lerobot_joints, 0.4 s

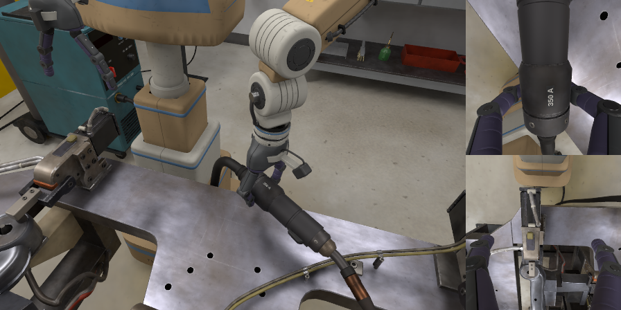R joints 115 -14 -97 76 -83 26 90, 347 19 1093, 0 0 -100, 0 100 0, 126, tips 0 -74 146, 0 74 147. L joints 101 56 -124 101 -64 1 -74, 365 405 918, 1 -1 -100, 88 -47 2, 41, tips 0 33 145, 0 -25 148. Torso joints 579. Camera 747 469 1392, -68 -23 -70, -33 95 1
{"right_j1.pos": 114.6, "right_j2.pos": -14.0, "right_j3.pos": -96.9, "right_j4.pos": 76.0, "right_j5.pos": -83.2, "right_j6.pos": 25.7, "right_j7.pos": 90.1, "right_grip.pos": 100, "right_thumb_x.pos": 0.0, "right_thumb_y.pos": -74.4, "right_thumb_z.pos": 146.1, "right_index_x.pos": 0.0, "right_index_y.pos": 73.6, "right_index_z.pos": 146.7, "left_j1.pos": 101.2, "left_j2.pos": 55.7, "left_j3.pos": -123.5, "left_j4.pos": 101.4, "left_j5.pos": -63.6, "left_j6.pos": 1.0, "left_j7.pos": -73.7, "left_grip.pos": 32, "left_thumb_x.pos": 0.0, "left_thumb_y.pos": 32.8, "left_thumb_z.pos": 145.4, "left_index_x.pos": 0.0, "left_index_y.pos": -24.6, "left_index_z.pos": 148.1, "t1.pos": 578.9}

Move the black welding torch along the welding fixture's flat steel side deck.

{"right_j1.pos": 114.5, "right_j2.pos": -13.8, "right_j3.pos": -96.9, "right_j4.pos": 76.2, "right_j5.pos": -83.2, "right_j6.pos": 25.6, "right_j7.pos": 90.2, "right_grip.pos": 100, "right_thumb_x.pos": 0.0, "right_thumb_y.pos": -74.4, "right_thumb_z.pos": 146.1, "right_index_x.pos": 0.0, "right_index_y.pos": 73.6, "right_index_z.pos": 146.8, "left_j1.pos": 99.4, "left_j2.pos": 60.2, "left_j3.pos": -125.0, "left_j4.pos": 95.5, "left_j5.pos": -61.5, "left_j6.pos": 1.3, "left_j7.pos": -81.7, "left_grip.pos": 20, "left_thumb_x.pos": 0.0, "left_thumb_y.pos": 9.7, "left_thumb_z.pos": 138.5, "left_index_x.pos": 0.0, "left_index_y.pos": 12.0, "left_index_z.pos": 130.2, "t1.pos": 579.4}
